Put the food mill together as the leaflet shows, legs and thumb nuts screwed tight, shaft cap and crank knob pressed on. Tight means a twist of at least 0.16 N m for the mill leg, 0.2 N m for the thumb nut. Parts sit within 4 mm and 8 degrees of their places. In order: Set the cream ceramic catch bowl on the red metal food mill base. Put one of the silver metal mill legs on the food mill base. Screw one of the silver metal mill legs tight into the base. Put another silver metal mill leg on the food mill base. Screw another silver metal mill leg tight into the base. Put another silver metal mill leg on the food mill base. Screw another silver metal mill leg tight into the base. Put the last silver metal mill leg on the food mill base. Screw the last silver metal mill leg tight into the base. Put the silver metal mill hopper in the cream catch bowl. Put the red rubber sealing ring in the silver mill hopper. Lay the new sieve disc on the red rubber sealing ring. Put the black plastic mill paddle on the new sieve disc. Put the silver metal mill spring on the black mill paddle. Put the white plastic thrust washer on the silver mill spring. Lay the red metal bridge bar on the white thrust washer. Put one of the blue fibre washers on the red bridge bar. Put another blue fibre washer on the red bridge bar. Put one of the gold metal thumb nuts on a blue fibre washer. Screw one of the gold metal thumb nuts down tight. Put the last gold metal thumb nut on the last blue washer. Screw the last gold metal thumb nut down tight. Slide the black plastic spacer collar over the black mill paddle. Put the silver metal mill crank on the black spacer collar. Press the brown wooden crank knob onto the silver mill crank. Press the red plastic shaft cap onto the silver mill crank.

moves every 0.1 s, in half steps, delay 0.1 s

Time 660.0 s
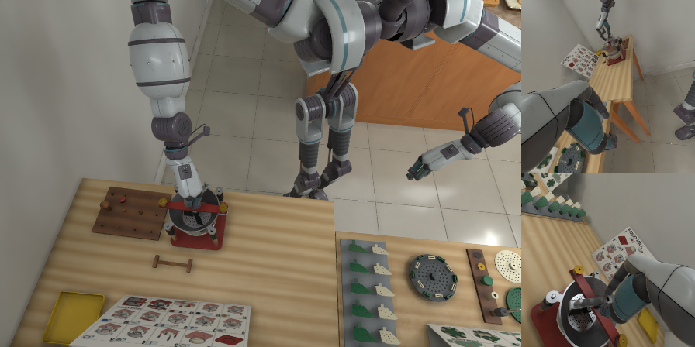C560 R454726352486599491536497407008t522537653i524576655m509556579e444587454 L644723378498600500592501540023t521472653i522412654m509446593e756678458

R500510500
R500510500
R502512501
R500512500
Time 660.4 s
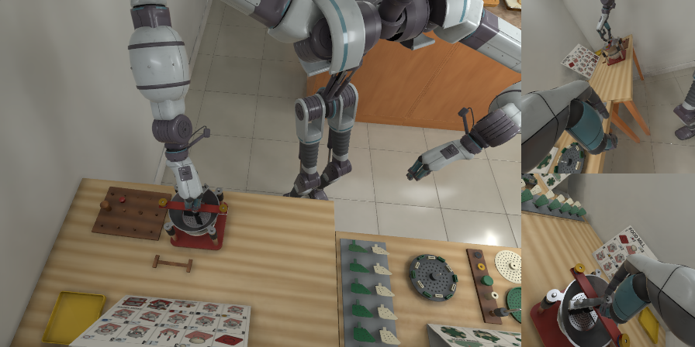C560 R454729352486599491536497407008t522537653i524576655m509556579e443589453 L644723378498600500592501540023t521472653i522412654m509446593e756678458

R500512500
R500510500
R500498500t500512497i501489497
Rt501512497
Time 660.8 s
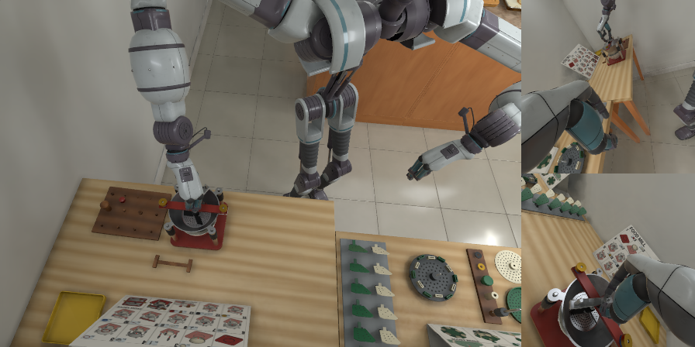C560 R454730352486599491536497407008t521537653i524576655m509556579e443589452 L644723378498600500592501540023t521472653i522412654m509446593e756678458

hold
hold
R499500502
hold
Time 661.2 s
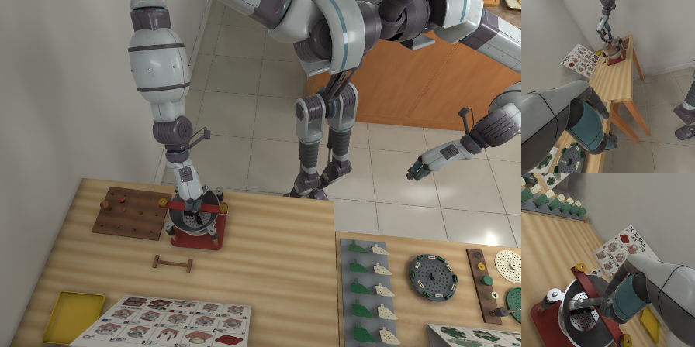C560 R454729351486599491536497407008t521537653i524576655m509556579e443589452 L644723378498600500592501540023t521472653i522412654m509446593e756678458

Rt501506499i501494499
Rt500499500i500499500
Ri500501500
hold
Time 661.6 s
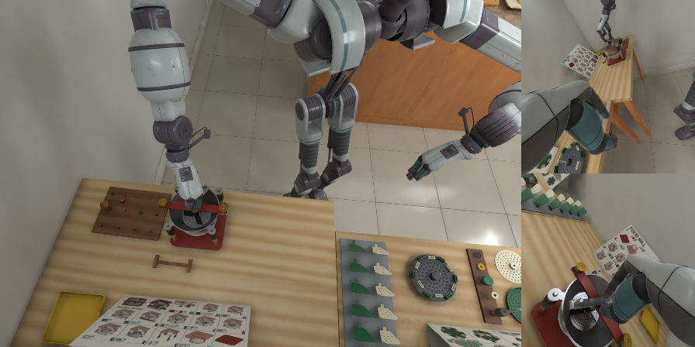C560 R454729352486599491536497407010t521535653i523577655m509556579e443589453 L644723378498600500592501540023t521472653i522412654m509446593e756678458

Rt500500499i500501500
Rt500499500i500501500
Rt500495500i499505500m500500501
Rt500494500i499507499m500500502
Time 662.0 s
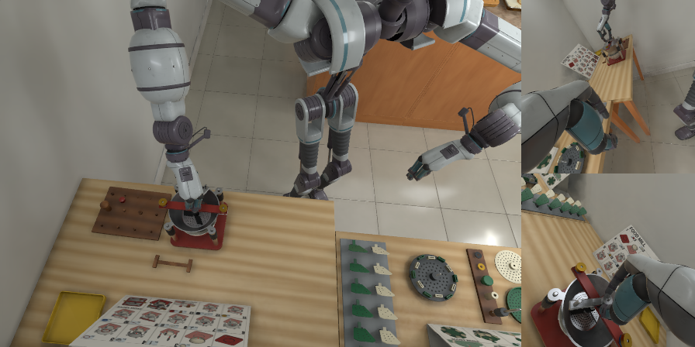C560 R454729352486599491536497407013t521534653i523579655m509556579e443589453 L644723378498600500592501540023t521472653i522412654m509446593e756678458

Rt500497500m500499509
Ri500503500m500500507
Rm500500507
Rm500501504
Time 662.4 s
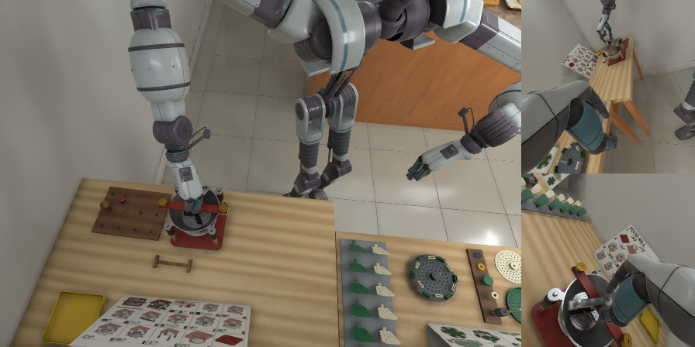C560 R454729352486599491536497407019t521531653i523585655m509555587e443589453 L644723378498600500592501540023t521472653i522412654m509446593e756678458

R500488500
R500466500m499500503
R500450500
R502446501
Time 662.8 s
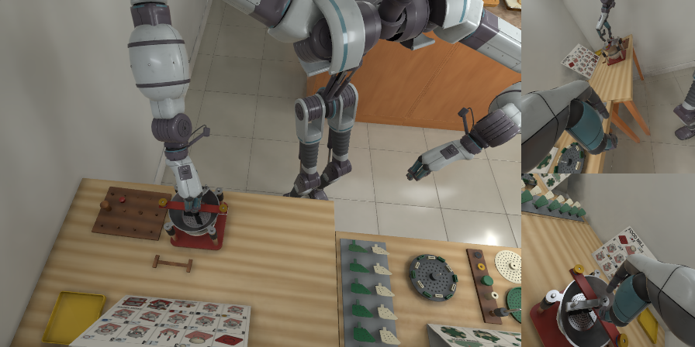C560 R454724352486599491536497407019t521531653i523585655m508555591e445586456 L644723378498600500592501540023t521472653i522412654m509446593e756678458

R502456501m500499502
R500470500
R498484499
hold
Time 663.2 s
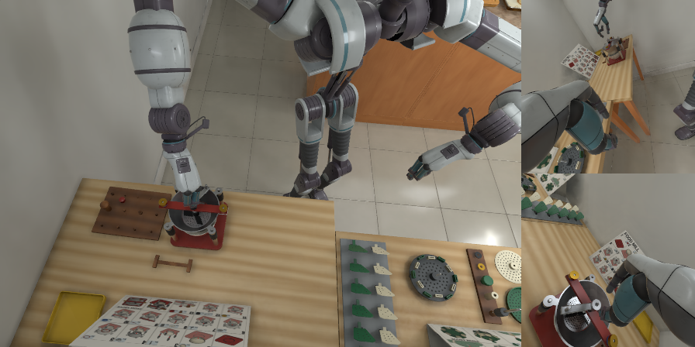C560 R454717352486599491536497407018t521531653i523585655m508554593e447583460 L644723378498600500592501540023t521472653i522412654m509446593e756678458

hold
hold
hold
Rt500499500i500502500m500500501
Rt500490502i500512502m500501510
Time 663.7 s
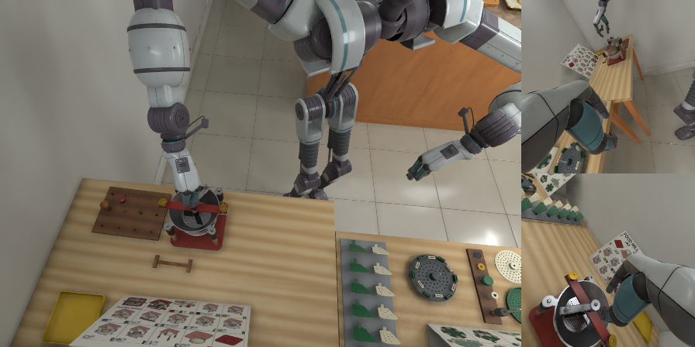C560 R454717352486599491536497407018t521531653i523586655m508554593e447583460 L644723378498600500592501540023t521472653i522412654m509446593e756678458

Rt500474502i504526502m498516540
Rt500463499i508536499m497550557
Rt501470498i507531497m500564548
Rt501479497i507519497m503559521
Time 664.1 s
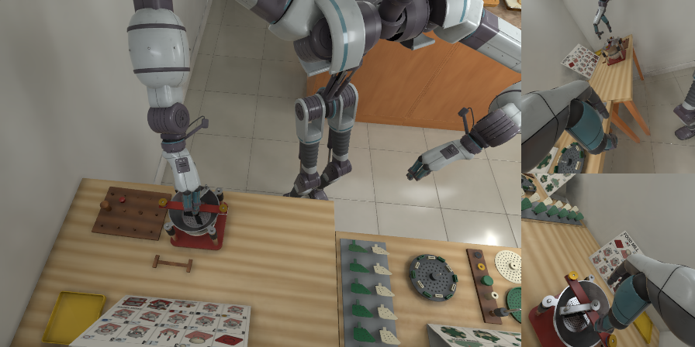C560 R454717352486599491536497407093t521496654i530622655m506597651e447583460 L644723378498600500592501540023t521472653i522412654m509446593e756678458

Rm503529502
Rm502514499
hold
R485500501t500503501i500496500m500495500
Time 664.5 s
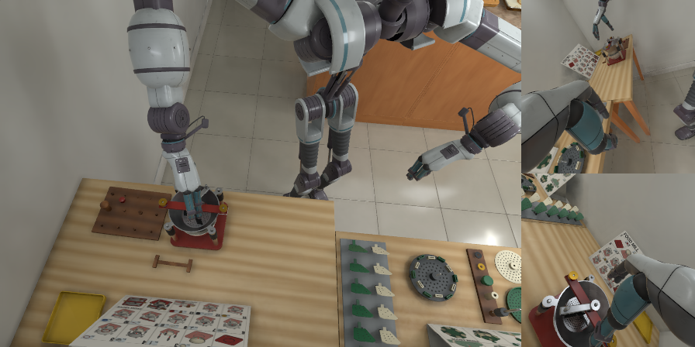C560 R454717352486599491536497407119t522487652i533628654m509629654e447583460 L644723378498600500592501540023t521472653i522412654m509446593e756678458

R458502503501504498500t500507501i500493500m500490500
R424506507501508496500t499510501i500491500m500488500e480550546
R399512510501510496500t499511500i501493499m500490500e476564551
R386518512502510494500t499510500i501493499m500490500e476572546
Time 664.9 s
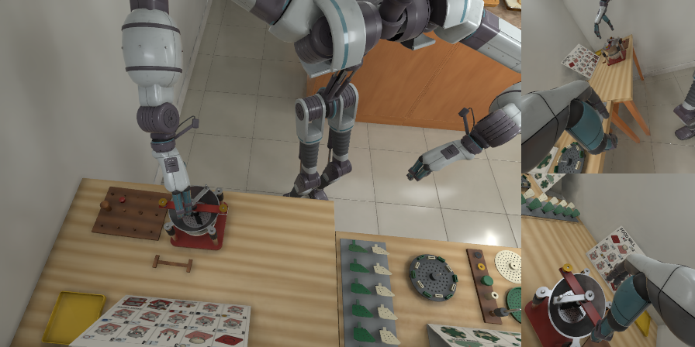C560 R441718353487599492532497405099t521497653i533617655m509616654e443592468 L644723378498600500592502540023t521472653i522412654m509446593e756678458

R384522513502512494500t500510500i500492500m500489500
R385526513502512494500t500511500i500490500m500489500
R389528515501512496500t500512500i500490500m500489500
R389534515503512497500t500511500i500489500m500489500
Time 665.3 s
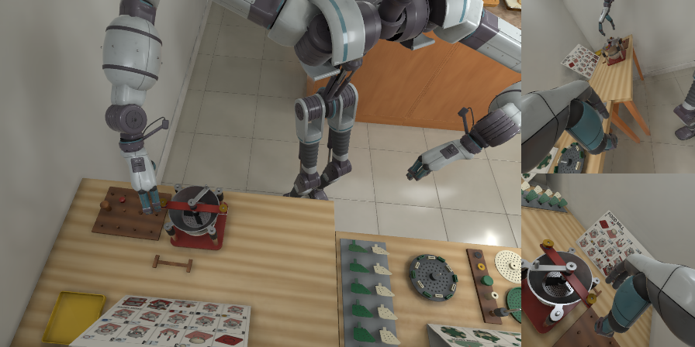C560 R418723355491599495525497403073t521510653i534606655m509603654e439608475 L644723378498600500592502540023t521472653i522412654m509446593e756678458

R388536517503512497500t500510500i500489500m500489500e480558496
R388538517503512497500t500510500i500489500m500489500e482558491
R390542517501512496500t500509500i500489500m500495500e483562489
R393546516501512496500t500508500i500495500m500496500
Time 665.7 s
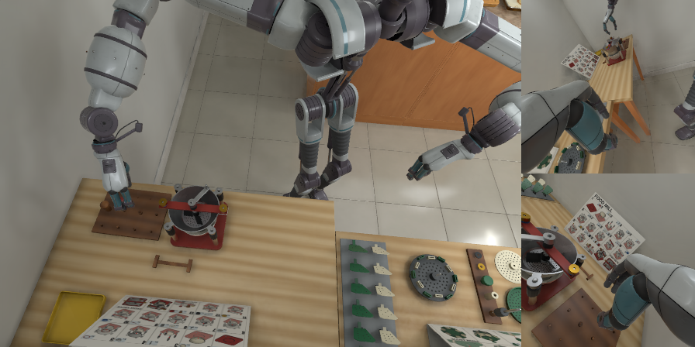C560 R396731359495600497517498402048t521523653i534592655m509590654e435621474 L644724378498600500592501540023t521472653i522412654m509446593e756678458

R393546516501512496500t500502500i500496500
R395550517503512497500t500503500
R398554520503512497500t501503499i500496499m500498499
R409554518501510496500t500501500i500499500m500500501
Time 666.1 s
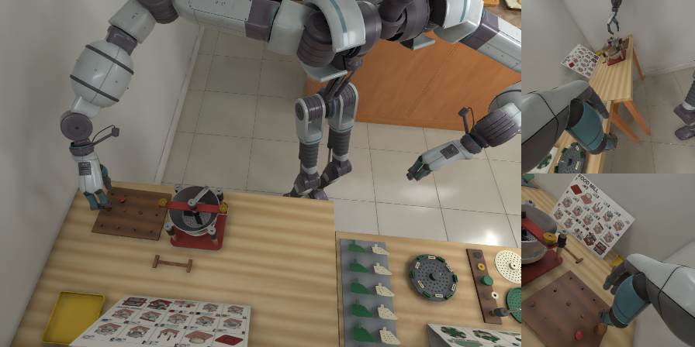C560 R376741362499600499509499400040t521527653i534588655m509588654e432637469 L644723378498600500592501540023t521472653i522412654m509446593e756678458

R425550516501508498500t500501500m500501500e491574473
R444540512502506501500m500501500e496560481
R464528510502506501500i500501500e498544489
R481514505e500524494
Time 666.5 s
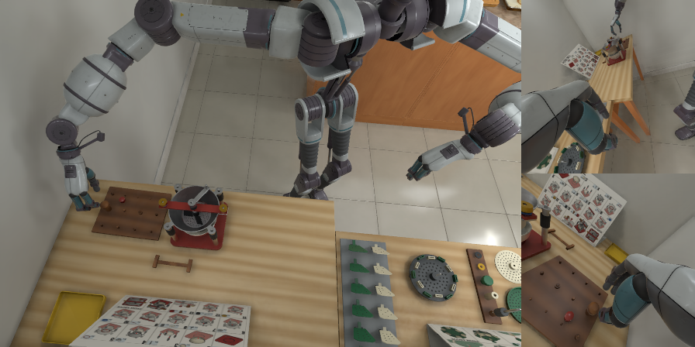C560 R363749365501600499505499400039t521528653i534588655m509588654e431650464 L643723378498600500592501540023t521472653i522412654m509446593e756678458

Re501510498
hold
hold
hold
